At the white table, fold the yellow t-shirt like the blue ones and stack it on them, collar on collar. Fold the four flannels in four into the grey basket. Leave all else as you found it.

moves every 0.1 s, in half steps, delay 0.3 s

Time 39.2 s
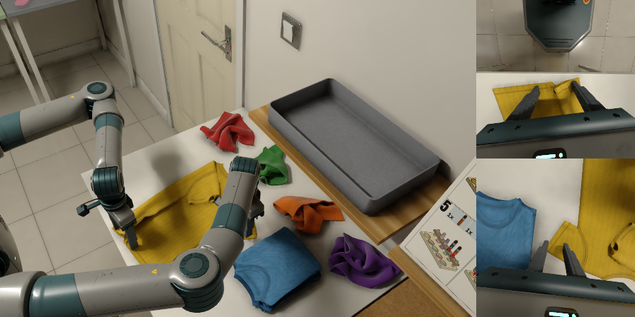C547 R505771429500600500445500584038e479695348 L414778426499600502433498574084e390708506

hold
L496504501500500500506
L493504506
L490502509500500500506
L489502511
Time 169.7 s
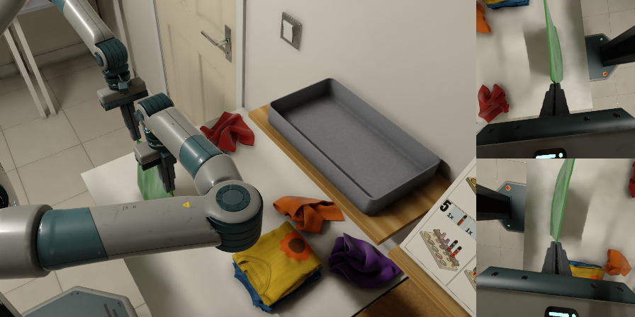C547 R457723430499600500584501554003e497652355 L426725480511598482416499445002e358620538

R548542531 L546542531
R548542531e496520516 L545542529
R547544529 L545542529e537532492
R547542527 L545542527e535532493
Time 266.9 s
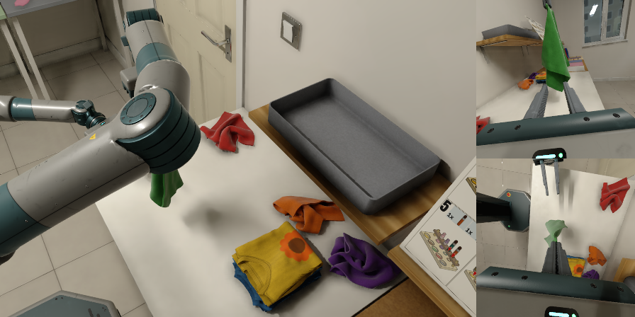C547 R452677442500600500584500554002e470604359 L421736473574509433433499426040e286721513

hold
hold
hold
hold
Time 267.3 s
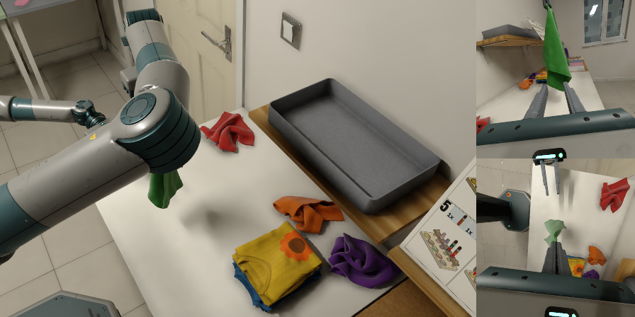C547 R452677442500600500584500554002e470604359 L421736473574509433433499426040e286721513

hold
hold
hold
hold
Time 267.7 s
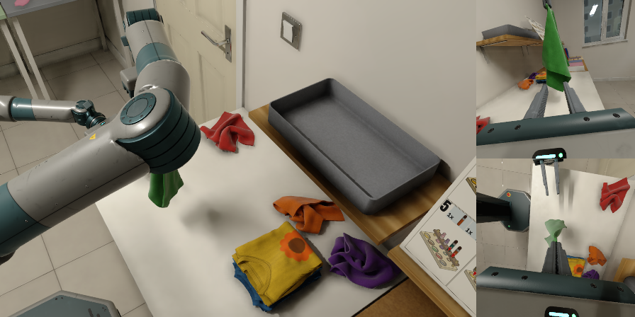C547 R452677442500600500584500554002e470604359 L421736473574509433433499426040e286721513

hold
hold
hold
hold
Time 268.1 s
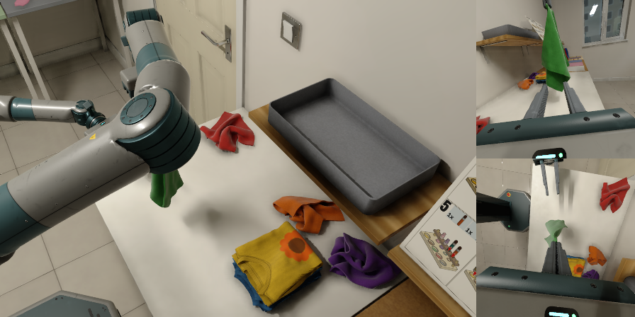C547 R452677442500600500584500554002e470604359 L421736473574509433433499426040e286721513

hold
hold
hold
hold
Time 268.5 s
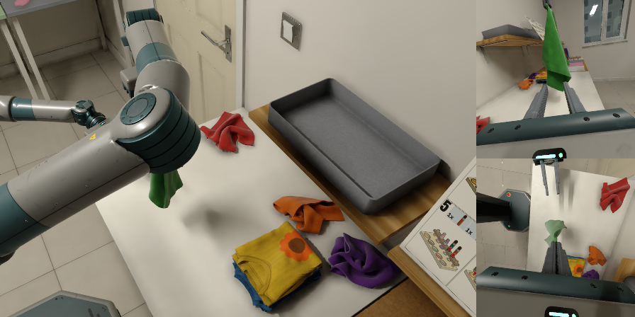C547 R452677442500600500584500554002e470604359 L421736473574509433433499426040e286721513

hold
hold
hold
hold
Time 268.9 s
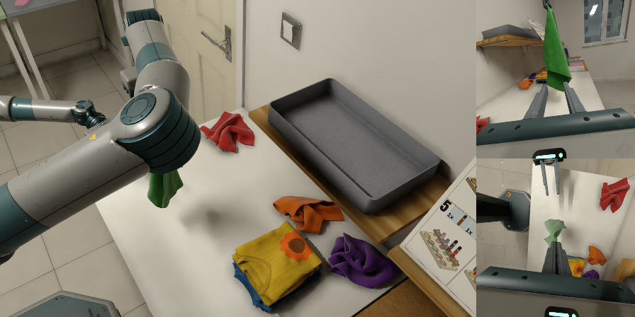C547 R452677442500600500584500554002e470604359 L421736473574509433433499426040e286721513

hold
hold
hold
hold
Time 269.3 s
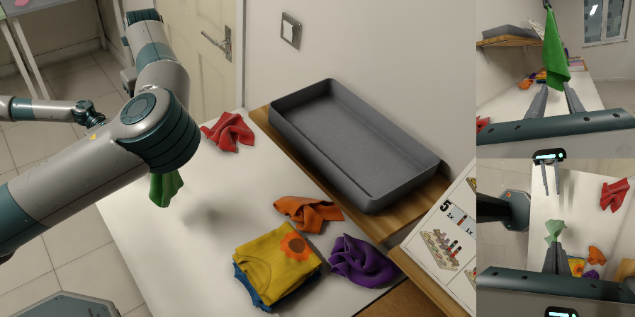C547 R452677442500600500584500554002e470604359 L421736473574509433433499426040e286721513

hold
hold
hold
hold
hold
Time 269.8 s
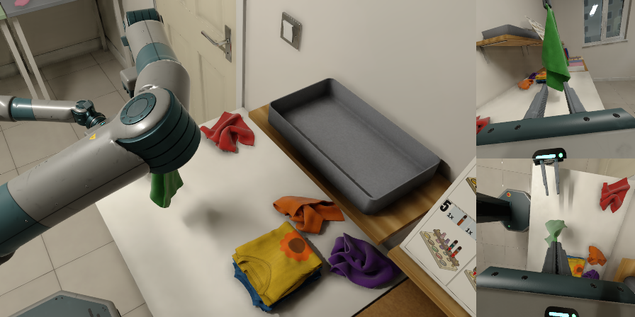C547 R452677442500600500584500554002e470604359 L421736473574509433433499426040e286721513

hold
hold
hold
hold
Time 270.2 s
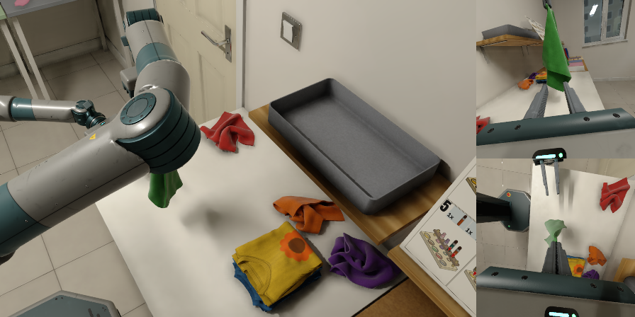C547 R452677442500600500584500554002e470604359 L421736473574509433433499426040e286721513

R499498496500494500500
R499498496500488500500 L502496499500502500500
R499498496500482500500 L504496499500504500500
R499498496500480500500 L504496501
R499500496500478500500 L506498500499504498500
R499500496500476500500e502504499 L504498501499504498503
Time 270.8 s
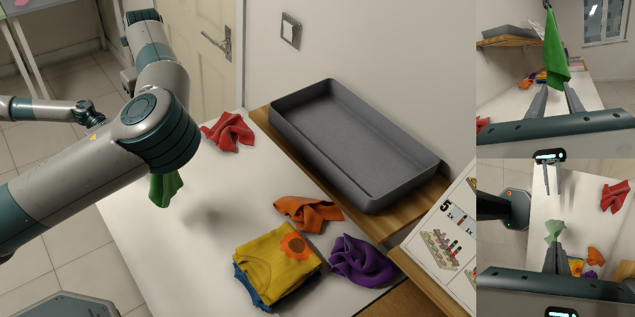C547 R452677442500600500580500560002e471605359 L421736473573509432432499426040e287721513

R499498496500472500500 L506496500499504498500
R499498496500470500500 L506496500500506500496
R497498497500470500500 L506496500500506500500
R499498496500468500500 L507498502500506500500
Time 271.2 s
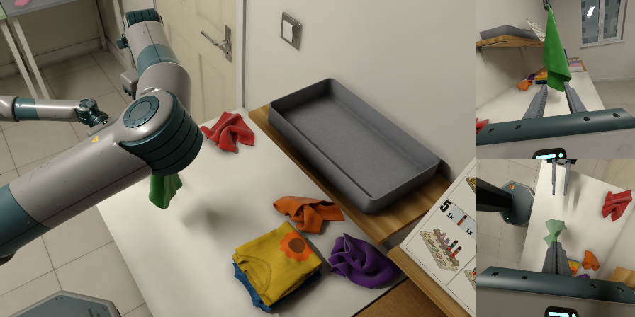C547 R452677442500600500572500569002e471606359 L422736474572508431431500428043e289721513

R498498494500466500500 L507496502500506500500
R498498494500464500500 L507496502500506500500
R497498495500464500500 L507496502500506500500
R497498495500464500500 L507496502499506498500
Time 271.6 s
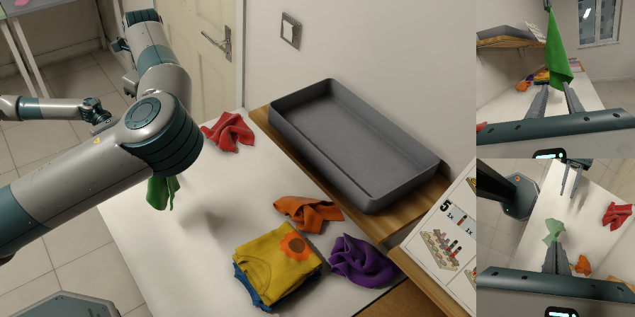C547 R452677442500600500556500583002e472607359 L423736474569508428428500431039e292722513

R497498497500462500500 L507496502499506498503
R497498497500460500500 L507498502499506498500
R499498496500460500500 L509496502500506500496
R498498494500460500500e503510503 L509496502500508500500
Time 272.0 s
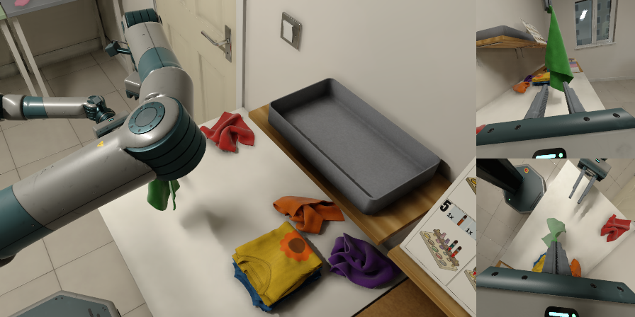C547 R452677442500600500540500591002e472609359 L424735475567507426426500433041e295722514

R497498495500458500500 L509496504500508500500
R497498495500458500500 L507498502500508500500
R497498497500458500500 L509496504499506498500
R499500496500458500500 L509496502499508498500
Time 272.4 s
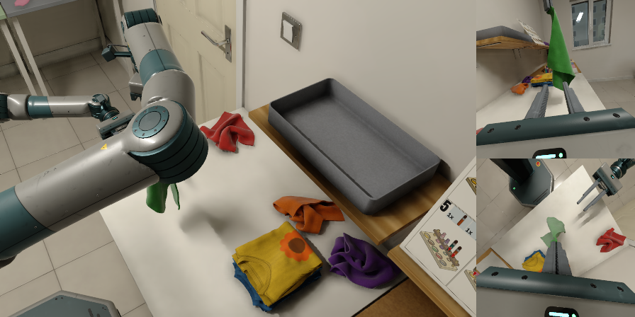C547 R451677442500600500515500599002e473610359 L426735476563506423423500436037e299722514

R499498496500458500500 L509496504
R498498494500458500500 L509496504500508500503
R497498495500458500500 L507498504500508500500
R497500495500458500500e502508501 L509496502500508500495
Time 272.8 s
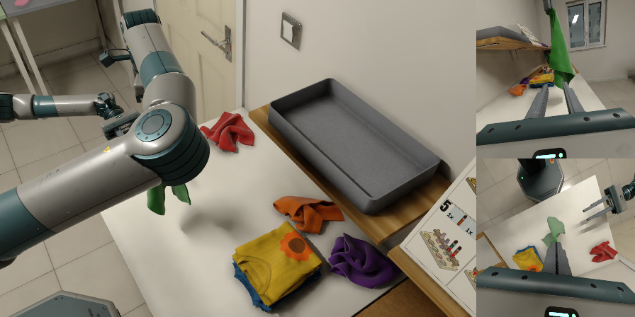C547 R451677442500600500494500600002e474613360 L428735477561506421420500439037e303723514

R497498497500458500500 L509496502500506500500
R497498497500460500500 L509496502500506500500
R497498497500460500500 L507496504500506500500
R497498495500462500500 L507496504499508498500
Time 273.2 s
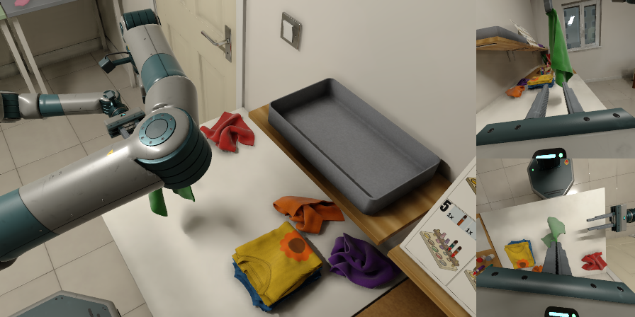C547 R451677441500600500467500594002e474614360 L429735478557505418418500443035e308722515

R498498494500462500500 L507498502
R499498496500464500500 L507496502499506498500
R499498496500464500500 L507496502500506500500
R497498497500466500500 L507496502500506500500
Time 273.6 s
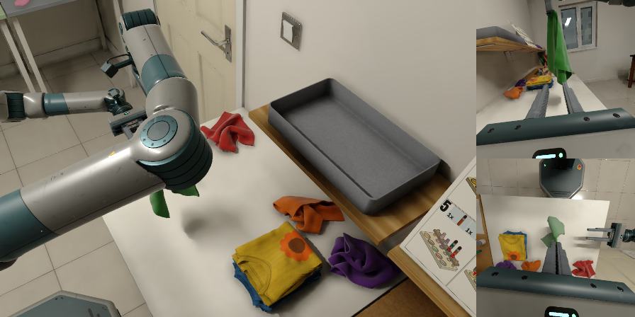C547 R451677441500600500450500586002e475615360 L430735479554505416416500446035e312722515

R497498497500468500500 L506498500500506500500
R499498496500470500500 L506496500500506500503
R499498496500470500500 L504496501
R499498496500472500500 L504498501500504500496
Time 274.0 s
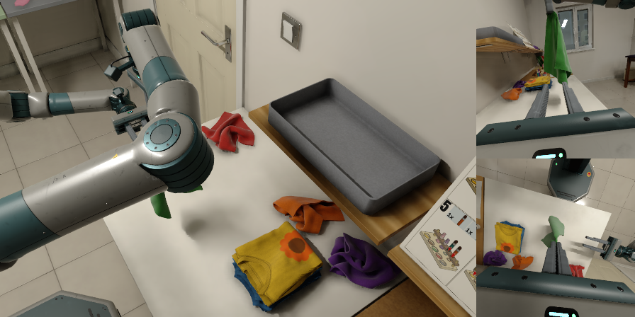C547 R451677441500600500433500575002e475617360 L432734480551504414414500449035e315722515

R497498497500474500500e502504499 L504498501500504500500
R497498495500476500500 L504496501499504498500
R497498497500478500500 L504496501500504500500
R499498496500482500500 L502498499500504500500
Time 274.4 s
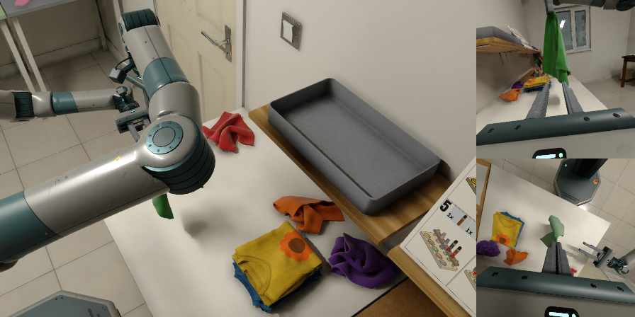C547 R451677441500600500422500563002e476618360 L433734480549504413413500451034e318722515

R499498496500488500500 L502498499
hold
hold
hold
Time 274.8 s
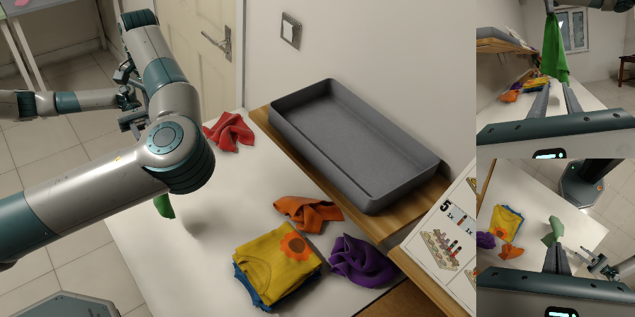C547 R450677441500600500416501554002e476618361 L433734481547504412412500453034e321721515

hold
hold
hold
L501496496
hold
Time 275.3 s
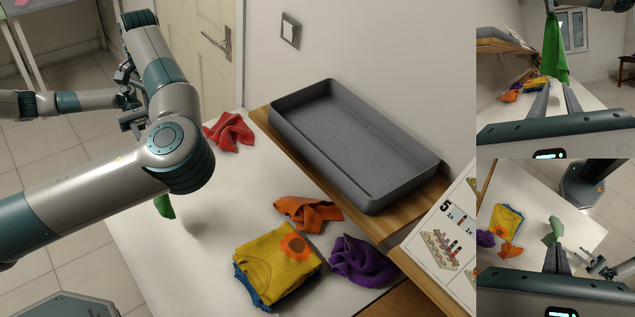C547 R450677441500600500415501553002e476618361 L433734481547504412412500453034e321721515

hold
hold
hold
hold
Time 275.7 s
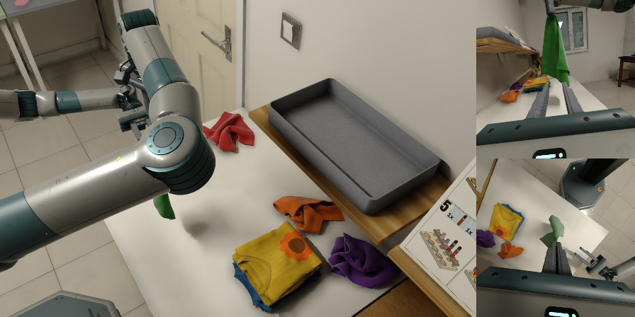C547 R450677441500600500415501553002e476618361 L434734481547504412412500453034e321721515

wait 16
R499498496502494501500 L502496491500504500503
R499498496502488501500 L504492484500508500500
R499500498500484500500 L506490476500512500495
R499500498500480500500 L509488471502514499500
R499498498500478500500 L510486468502516499500
R497498497500476500500 L512484466500516500500
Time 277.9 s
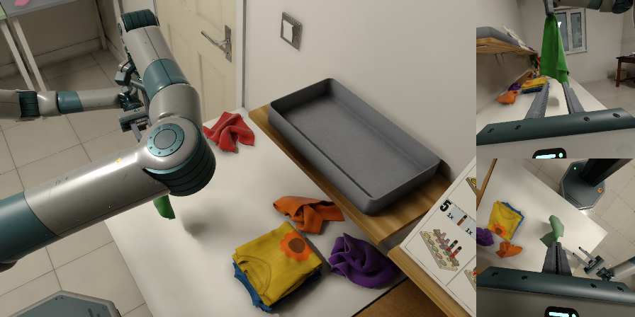C547 R450677441500600500413500549002e476619360 L434733479544503410410500456032e324721515

R499496496500474500500 L510482462500518500500e553488498
R499498496500472500500 L512482460500520500500
R499498498502472499500 L512480460500522500503
R498500499502472499500 L512482460500522500497
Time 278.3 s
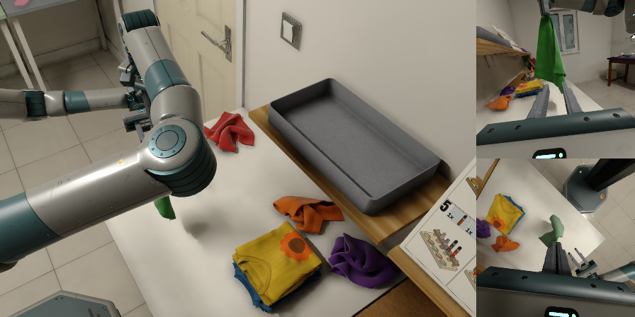C547 R450677441500600500406500535002e476620361 L436731473534503406406500466032e330720515

R497498497502472499500 L512484460500520500500
R497498497500472500500 L510484462502518499495
R497498497500474500500 L509484464502518499500
R499498498500476500500 L508484469502516499500
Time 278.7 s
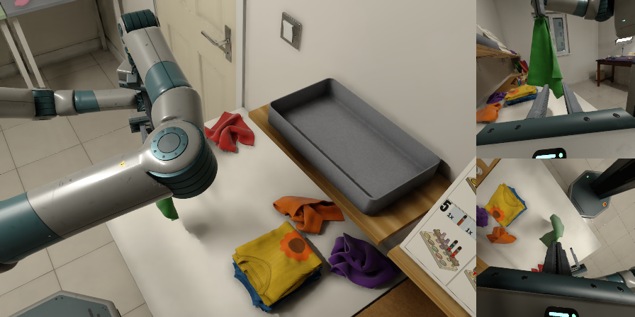C547 R450677441500600501402500520002e477621361 L439728467522503403402500478029e340718514

R499498498500480500500 L507486473500514500500
R499498498500484500500e500500500 L508488477500512500500
R497498497500490500500 L504492482
hold
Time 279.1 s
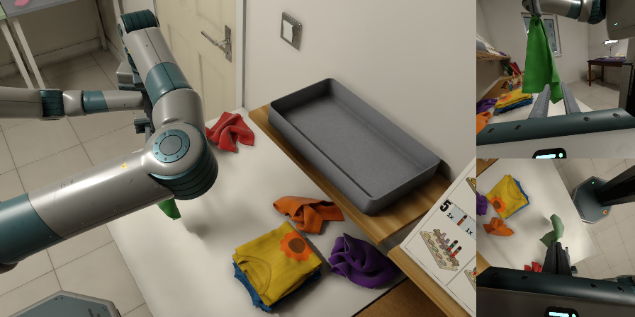C547 R450677441500600500400500507002e477623361 L440726462513504401401500487029e347717512

hold
hold
R499498498
hold
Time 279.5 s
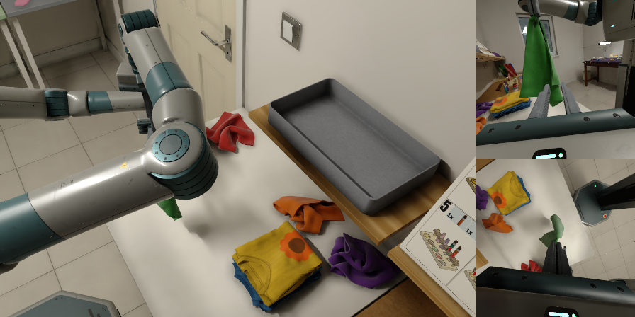C547 R450677441500600500400500504002e477622361 L441725460511504401401500489029e350716511

hold
hold
hold
hold
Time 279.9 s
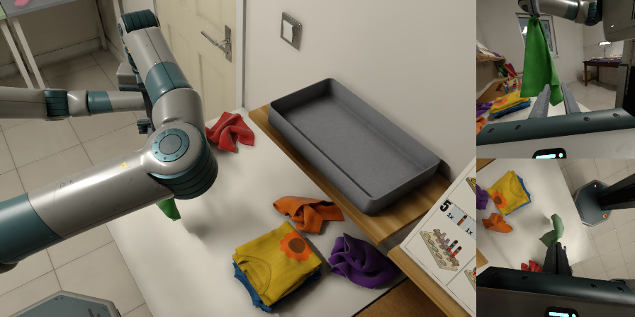C547 R450677441500600500400500504002e477622361 L441726460511504401401500489029e350716511

hold
hold
hold
hold
hold
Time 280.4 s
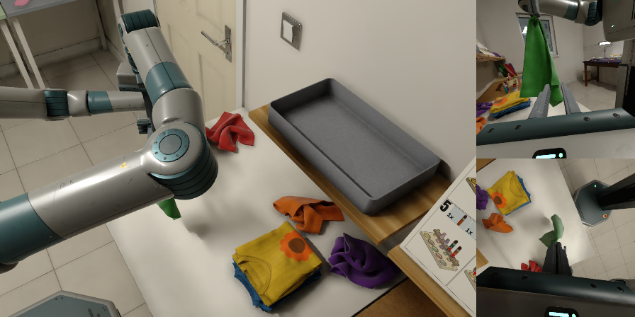C547 R450677441500600500400500504002e477622361 L441726460511504401401500489029e350716511

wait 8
L502500491500502500500
L506500484500504500500
L510502477500506500500
L511502472500508500500
L512502466500510500500
L513502463500510500500
L512502461500508500500
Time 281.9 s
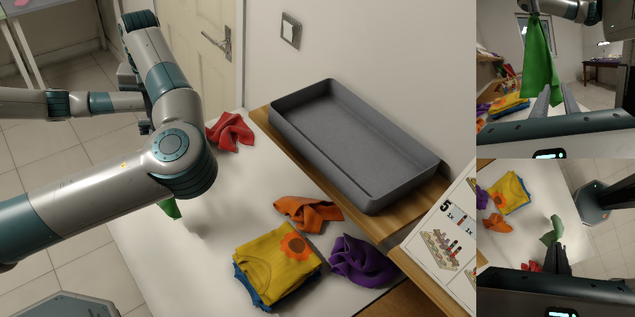C547 R450677441500600500400500504002e477622361 L442726458508503400400500492029e353716509

L510500460500508500500
L508498461
L504498460
L500498461
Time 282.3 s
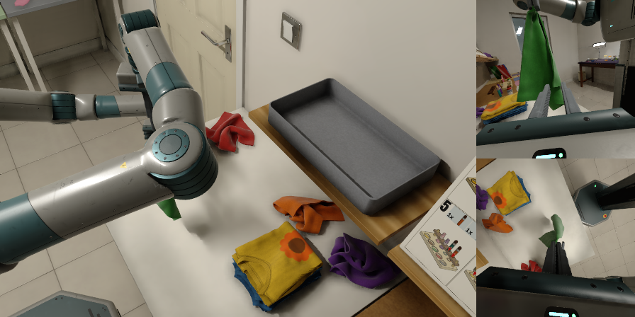C547 R450677441500600500400500504002e477622361 L444727452502503400400500498029e359716506

L496498462
L495496466
L497498472
L497498480
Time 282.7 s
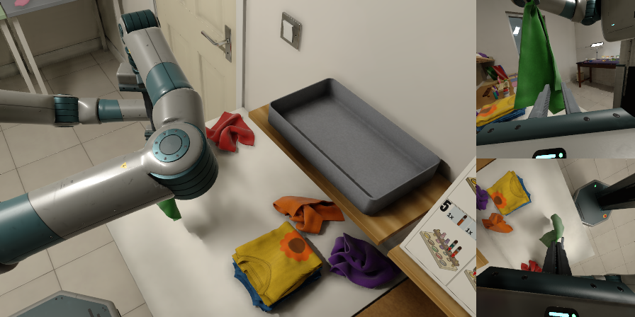C547 R450677441500600500400500504002e477622361 L445727445501503400400500499029e359718504

hold
hold
L498498499500500500490
L498498499500500500490
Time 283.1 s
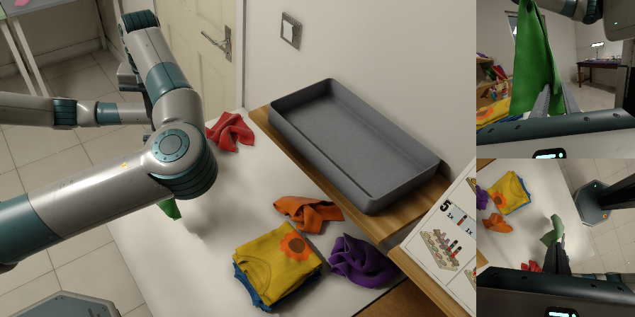C547 R450677441500600500400500504002e477622361 L445727442501503400400500499029e359719503

L498498499500500500491
L498498499500500500491
L498498499502500499495
L498498499502500499495
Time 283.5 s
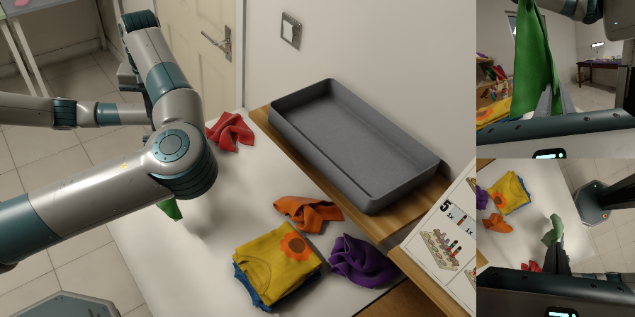C547 R450677441500600500400500504002e477622361 L445727442501503400400500499018e359719503

hold
hold
hold
hold
